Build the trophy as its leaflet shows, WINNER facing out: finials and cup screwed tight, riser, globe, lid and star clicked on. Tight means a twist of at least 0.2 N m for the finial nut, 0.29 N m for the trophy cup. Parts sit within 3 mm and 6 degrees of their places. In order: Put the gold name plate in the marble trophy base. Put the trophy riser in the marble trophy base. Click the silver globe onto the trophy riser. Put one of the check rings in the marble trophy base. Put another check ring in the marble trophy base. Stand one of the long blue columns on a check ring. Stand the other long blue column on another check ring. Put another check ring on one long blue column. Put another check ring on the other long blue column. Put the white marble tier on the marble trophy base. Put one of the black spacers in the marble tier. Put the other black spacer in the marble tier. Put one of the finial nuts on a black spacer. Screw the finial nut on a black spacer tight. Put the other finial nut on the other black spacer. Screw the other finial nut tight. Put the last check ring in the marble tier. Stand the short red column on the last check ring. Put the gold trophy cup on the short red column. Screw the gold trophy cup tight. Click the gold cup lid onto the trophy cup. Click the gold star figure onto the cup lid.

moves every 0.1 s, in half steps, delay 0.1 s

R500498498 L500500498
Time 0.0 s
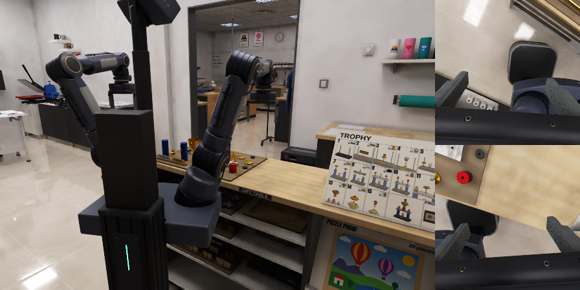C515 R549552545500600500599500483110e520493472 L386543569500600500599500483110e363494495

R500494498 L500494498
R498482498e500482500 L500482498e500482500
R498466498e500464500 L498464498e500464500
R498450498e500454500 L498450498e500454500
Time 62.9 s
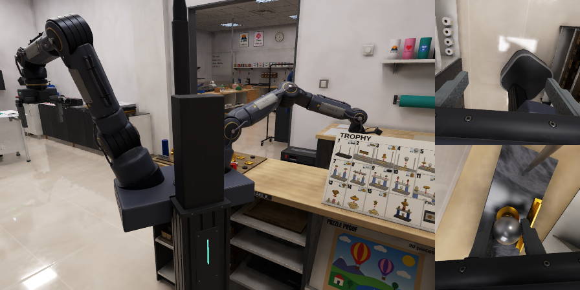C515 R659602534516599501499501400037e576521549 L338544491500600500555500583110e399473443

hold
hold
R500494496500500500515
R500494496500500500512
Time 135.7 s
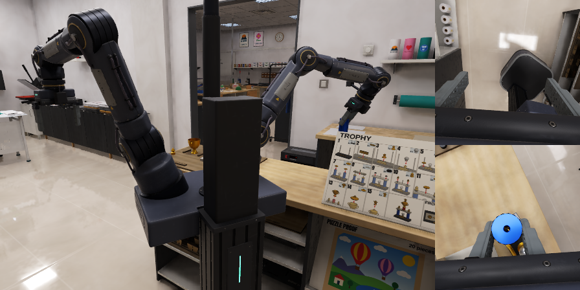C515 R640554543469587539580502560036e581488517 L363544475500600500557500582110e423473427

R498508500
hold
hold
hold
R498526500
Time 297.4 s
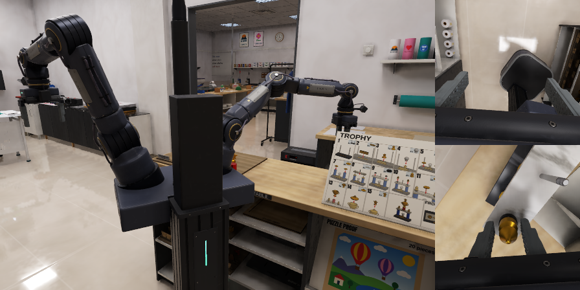C515 R640576543500600500543500410037e564510557 L338544493500600500558500582110e398473444

R498498498502380500500
R498498498500380500500e499486486
R498498498500382500500
R498498500500384500500
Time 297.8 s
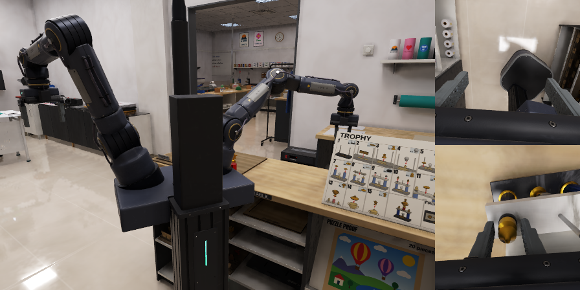C515 R640576543499600500593500463037e564507554 L338544493500600500558500582110e398473444

R500496500500382500500
R500496500500382500500e499488488
R498498500500394500500
R498500498500420500500
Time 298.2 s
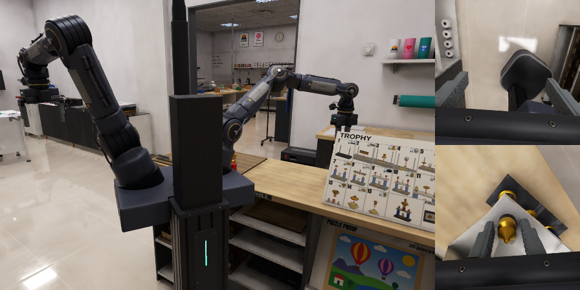C515 R640576543499600499589501545037e564504551 L338544493500600500558500582110e398473444

R498498498500452500463
R498498498502478500500
hold
R498500498500500500500
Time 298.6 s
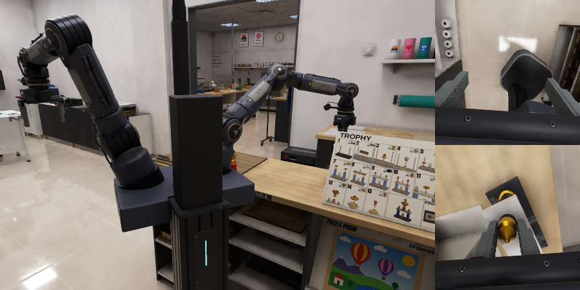C515 R640576543499600500572501569026e564503550 L338544493500600500558500582110e398473444

hold
hold
R500498500500516500500
R500498500500544500500
R500498500500576500500e501512514
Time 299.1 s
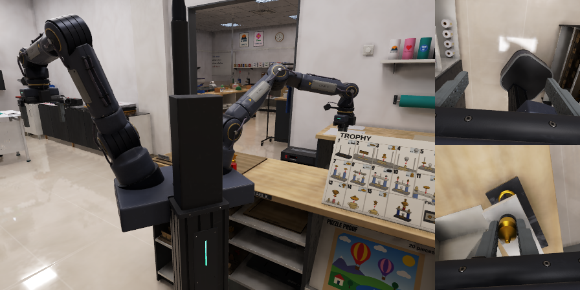C515 R640576543499600500577501563025e564503550 L338544493500600500558500582110e398473444

R500498500500602500500
R500498500500616500500
R500498500500620500500
R500498500498620500500e500520520
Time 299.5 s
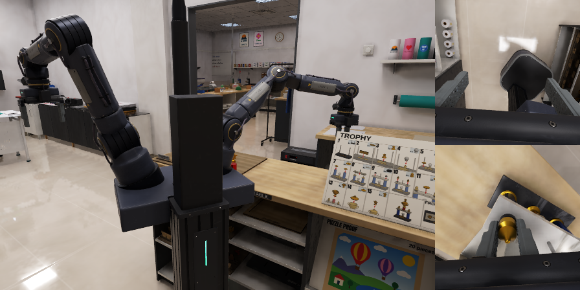C515 R640576543499600500600501506025e564505552 L338544493500600500558500582110e398473444

R500498500498620500500
R500500498500620500500
R500500498500620498500e501518516
R500502498500622500500
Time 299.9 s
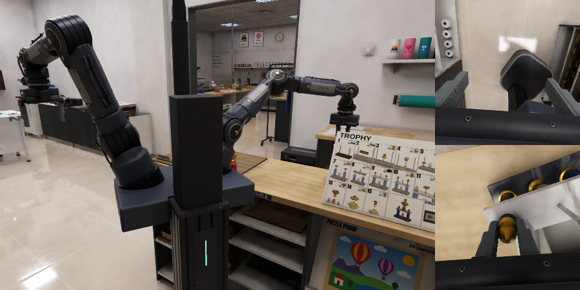C515 R640576543499600500570501429025e564509555 L338544493500600500558500582110e398473444

R500502498500622500500
R500502500500622500500
R500502500500622500500e501520516
R498502500500620500500
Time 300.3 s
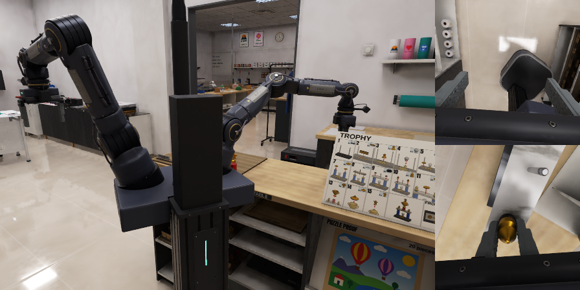C515 R640576543500600500490500400025e564512558 L338544493500600500558500582110e398473444

R498502500498622500500
R498502500498622500500e501520512
R500502500500620500500
R500502500500620500500
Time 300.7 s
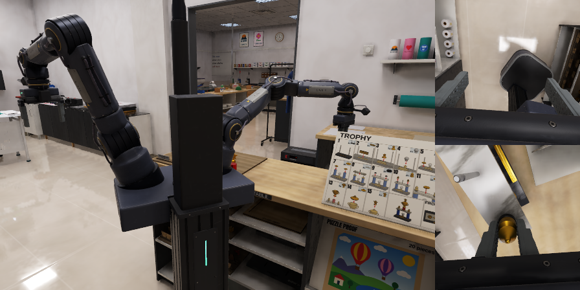C515 R640576543500600500418500443025e565516561 L338544493500600500558500582110e398473444

R500502500500620500500e503520510
R500502500500622500500
R502502500500622500500
R502500500498624498500e501518508
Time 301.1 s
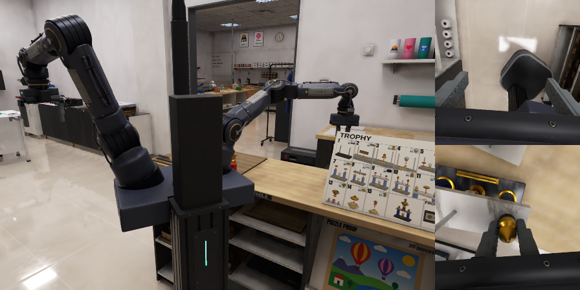C515 R640576543500600500403500524026e565519563 L338544493500600500558500582110e398473444

R498500498498624500500
R498500498500608500500
R496500496500582500500e501512506
R496500496500552500500
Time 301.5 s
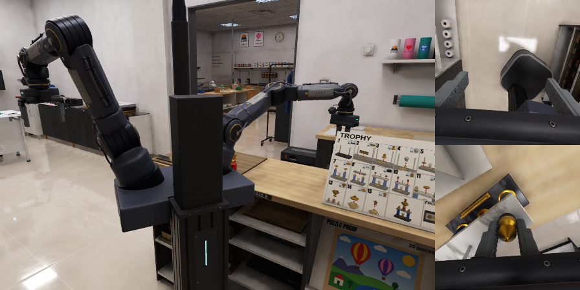C515 R641576543500600499453500588026e566522564 L338544493500600500558500582110e398473444

R498498498500524500500
hold
hold
R498498498500502498515
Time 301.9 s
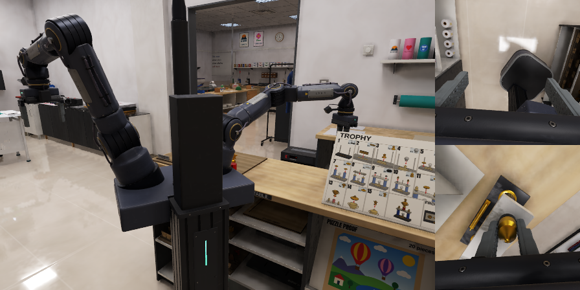C515 R640576543499600499474500597025e566523564 L338544493500600500558500582110e398472444

R498498498500502498512
hold
hold
R500494500
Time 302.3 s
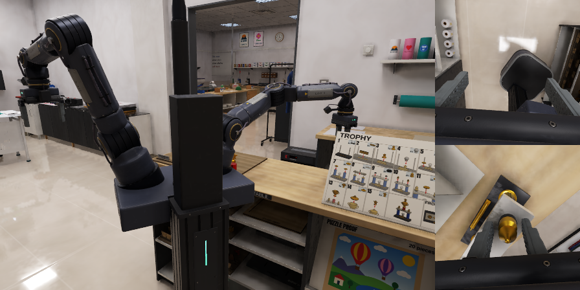C515 R640576543500600500475500597037e565523564 L338544493500600500558500582110e398472444

R498472500
R498446502
R493426505500498500500
R485424513500494502500e489470491
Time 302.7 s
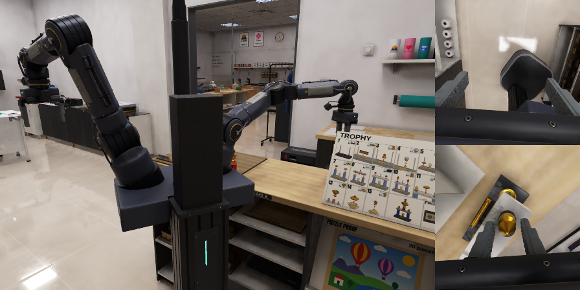C515 R640571543500600499475501597037e565520563 L338544493500600500558500582110e398472444

R457446530500476504500e467470515
R429476548497454506500e438472543
R412500560497440506500e419472555
R410512562495438506500e413476554
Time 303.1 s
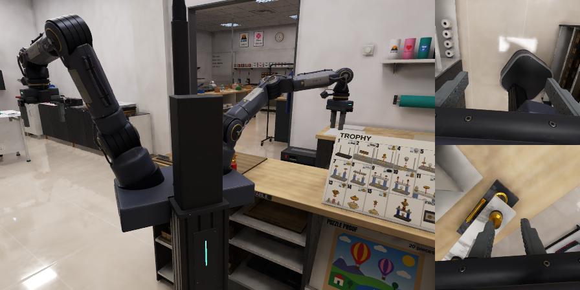C515 R630560550498600498454501589037e554513569 L338544493500600500558500582110e398473444

R410522560495438506500e411482550
R412528558495438506525
R410532560493436505500
R412532560493438505500
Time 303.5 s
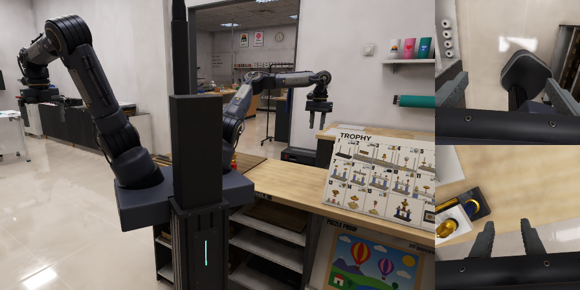C515 R612565563496600494420501560037e534509578 L338544494500600500558500582110e398473444

R418534561493438505500e413498528
R422534559492440503500e415504524
R422536561492440501500e412504518
R418534561494438501500e411500510
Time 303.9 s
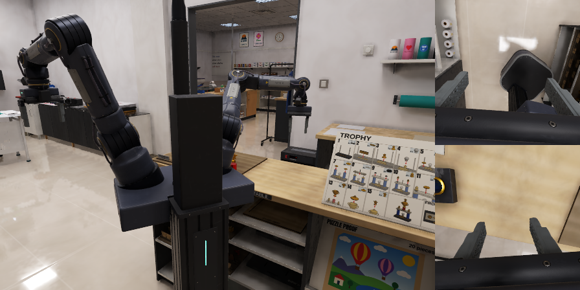C515 R597572575498599488403501525062e521508582 L338544494500600500558500582110e398472444

R416532565494436501500e409500506
R416530565492438501500e411504502
R420530561492440499500e416506496
R420532561494438497500e418506493
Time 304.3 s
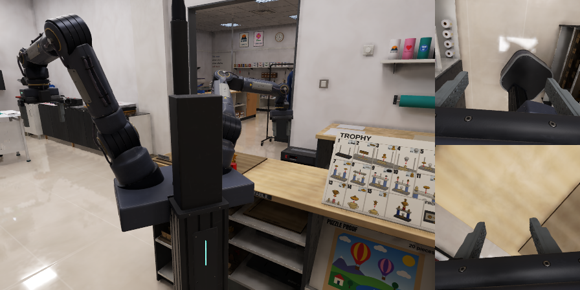C515 R580578588504598483402501481062e502509584 L338544494500600500558500582110e398472444

R422532559494438497500e423506489
R424532561494438497500e427508487
R420532565494438497500e429510484
R416532567496438496500e429512482
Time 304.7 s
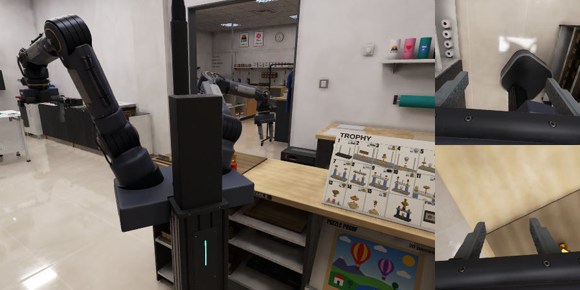C515 R564585601514597482420500440062e486510582 L338544494500600500558500582110e398473444

R416536565497438494500
R418540563497438494500
R420542563497438494500
R422540563499438494500
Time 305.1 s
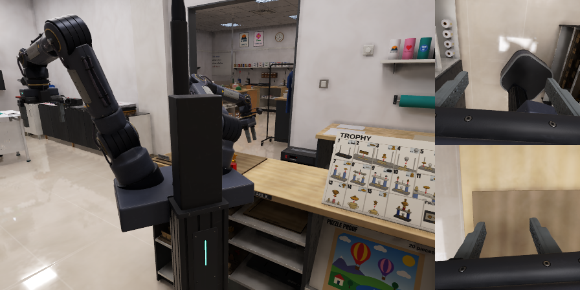C515 R546593615525596487454500411062e472513578 L338544493500600500558500582110e398473444

R424542565499438494500e455524486
R426544568501440494500e463530493
R434548562500450496500
R443548555500460496500
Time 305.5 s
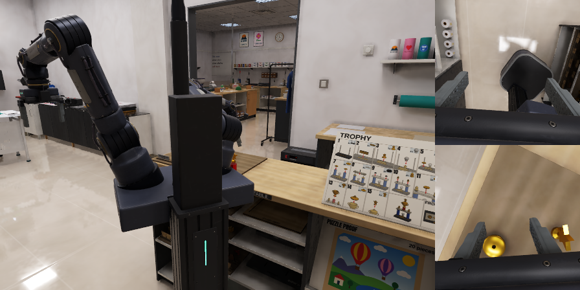C515 R530602628533594499497500400062e462518575 L338544493500600500558500582110e398473444

R465540535500478498500
R482532516502492500500
R498518504
hold
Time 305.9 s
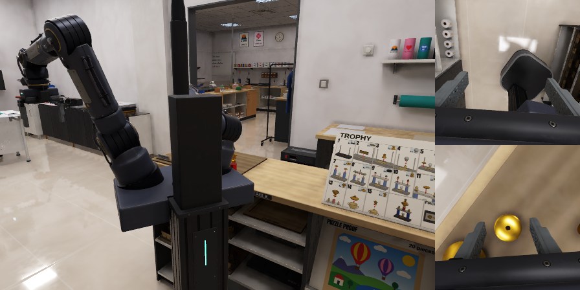C515 R521611636534594505515500401062e460523576 L338544494500600500558500582110e398473444

hold
hold
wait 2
R504498496
hold
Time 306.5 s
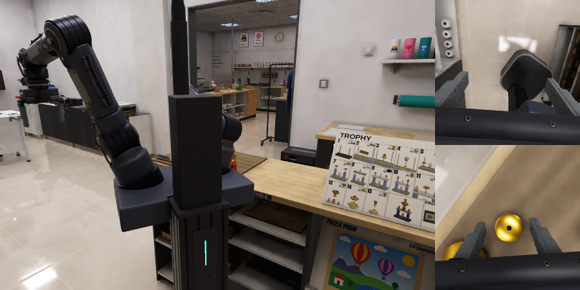C515 R521612637534594506515500401062e460524576 L338544493500600500558500582110e398473444

hold
hold
R498516498
R496532500
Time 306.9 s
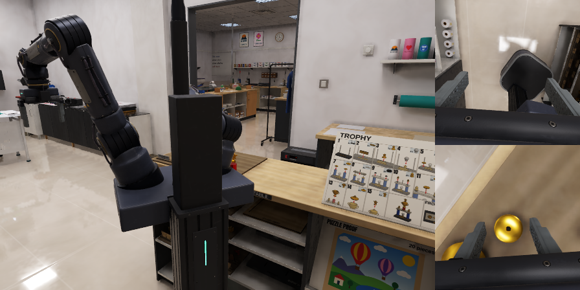C515 R522612637534594506515500401062e460524576 L338544493500600500558500582110e398473444

R496534500
R498526500
R500514500
hold
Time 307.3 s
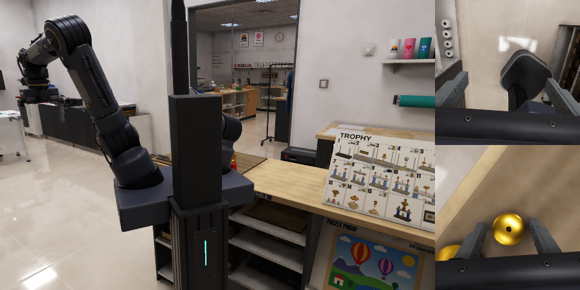C515 R521618637534594505515500401062e460527577 L338544493500600500558500582110e398473444

R502500498
R502500496500500500460
R502500498500500500460
R500498498500500500460
hold
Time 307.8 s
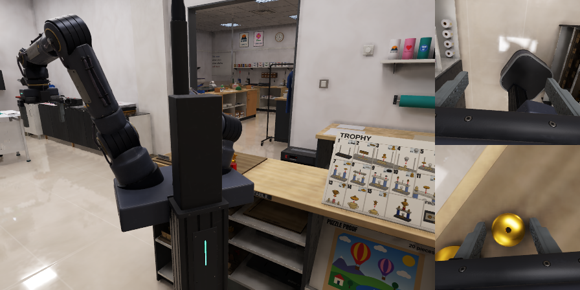C515 R521619637534594505515500401062e460527577 L338544493500600500558500582110e398473444

R502498498
R502498500500500500460
R502500500500500502490
R502500498500500502490
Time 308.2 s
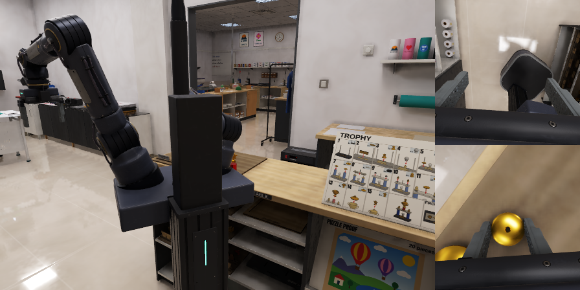C515 R521619637534594505515500401047e460527577 L338544493500600500558500582110e398473444

R502494498500500500490
R500474498
R498452498e493480487
R500448496e493480487
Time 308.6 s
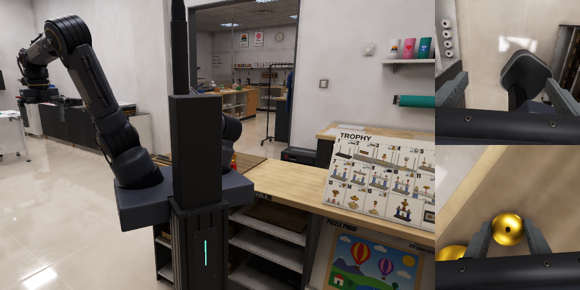C515 R521615637534594505515500401047e460525576 L338544494500600500558500582110e398473444

R502456498e497482490
R502474498
hold
hold
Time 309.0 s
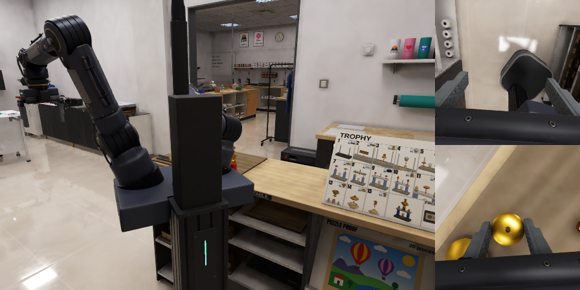C515 R521608636534594505515500401047e460522575 L338544493500600500558500582110e398473444

hold
hold
R517480486
R537462469
R559450451500502500500
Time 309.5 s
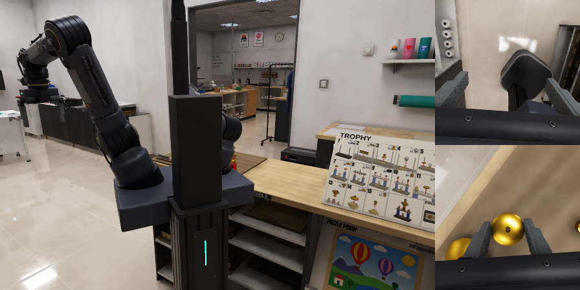C515 R522607636534594505515500401047e460521574 L338544494500600500558500582110e398473444

R576448441500504500500
R582454437
R586460436500504500500e537454493
R586466438e538462497
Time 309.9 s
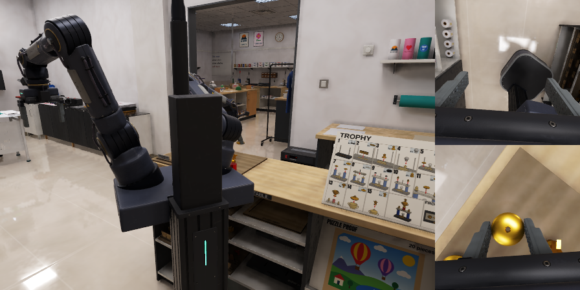C515 R536597624534594505514501401047e466509571 L338544493500600500558500582110e398473444

R590466438500504500500
R588468438
R588470438498504500500
R588468436
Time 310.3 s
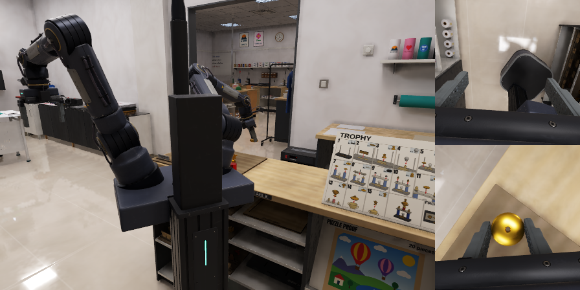C515 R554590612533594505512501401047e476500571 L338544493500600500558500582110e398472444

R592466434500504498500
R591464430e561468489
R589464432500504500500
R588464434
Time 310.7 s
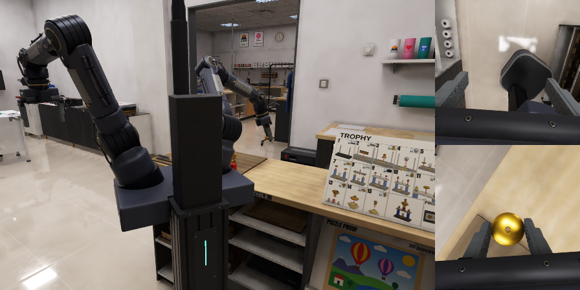C515 R572583599534594504509500400047e489493569 L338544493500600500558500582110e398472444

R590464436500504500500
R590464434
R593462430
R591464430500502500500
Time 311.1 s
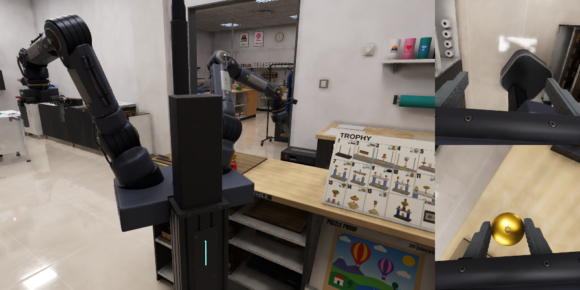C515 R593575583534594503507500400047e507486564 L338544494500600500558500582110e398472444

R589466432500504498500e566492482
R589466430500504498500e566496482
R589464432500504500500
R591466432
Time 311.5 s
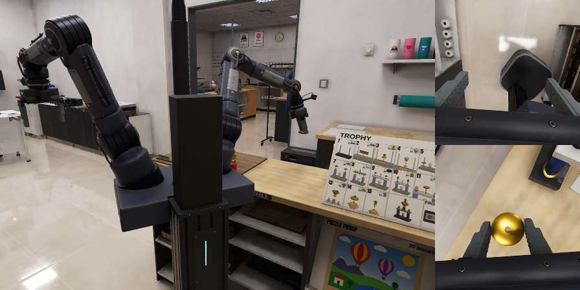C515 R609569571534594502505500400047e518484561 L338544493500600500558500582110e398473444

R590466434500502498500
R590468434500504498500
R588468434
R591470432e577534493
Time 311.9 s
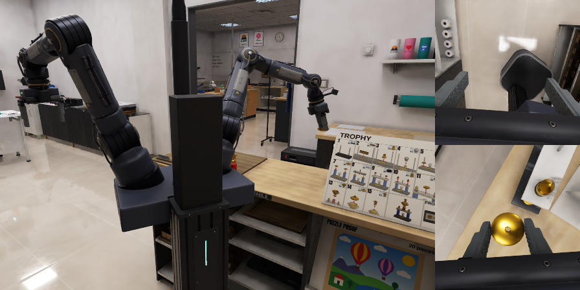C515 R628562558534594501503500400047e533485556 L338544493500600500558500582110e398473444

R591470432500502498500
R593472432500504498500
R588478436
R577488443500502500500
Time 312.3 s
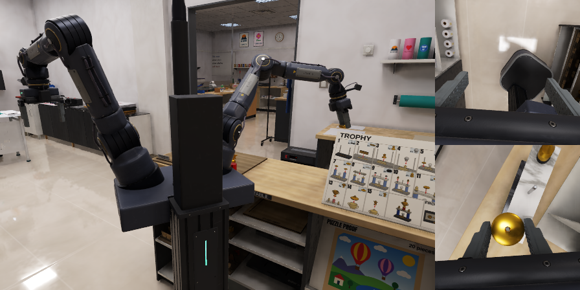C515 R647556545534594501501500400047e550493554 L338544493500600500558500582110e398473444

R561498451
R535516471
R509526487
R498522496
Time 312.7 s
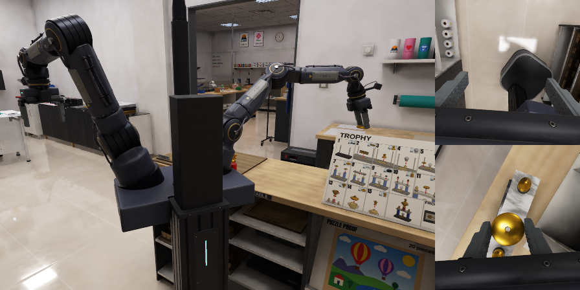C515 R660556535534594500500500400047e563502549 L338544493500600500558500582110e398473444

hold
hold
hold
R498498500
hold
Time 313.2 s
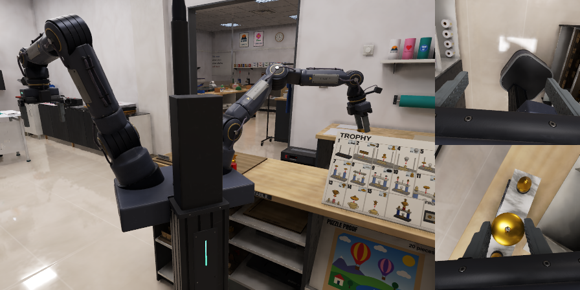C515 R660559535534594500500500400047e563502550 L338544493500600500558500582110e398473444

R496498502
R494498499
hold
hold
hold
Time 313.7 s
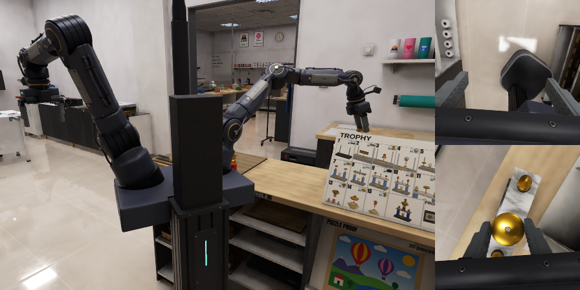C515 R659559535534594500500500400047e563502550 L338544493500600500558500582110e398473444

R500502496
R503506492502500498500
R501506492
R498504496
hold
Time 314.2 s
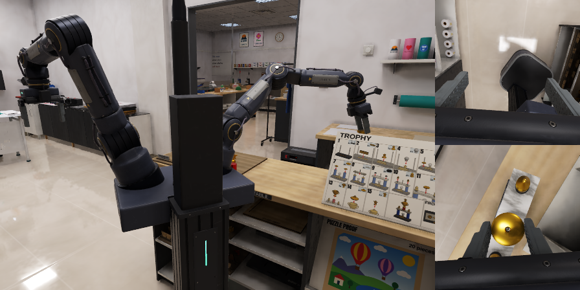C515 R660561534535594501500501400047e563502549 L338544493500600500558500582110e398473444

R498504500
R500506500
R500508498
R500504498
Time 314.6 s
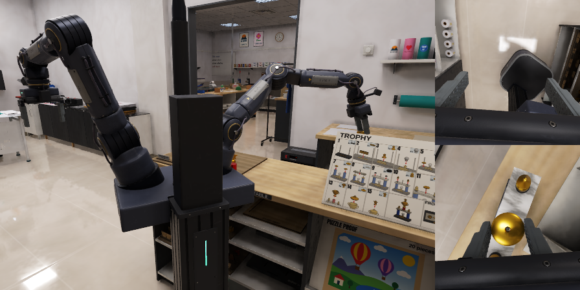C515 R660562534535594501500501400047e563502550 L338544493500600500558500582110e398473444

R498502498
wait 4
R500498498
hold
hold
